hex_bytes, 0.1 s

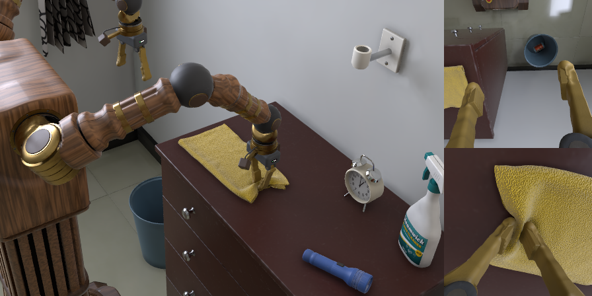R 135 1062 1211, -1 100 0, -59 -1 81, 7. L -229 897 1507, 0 100 -1, -73 1 68, 100. Camera 1943, 2 62 79, 100 -3 0

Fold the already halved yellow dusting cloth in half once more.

7FE80F7A6814804800F31800800800800800800012
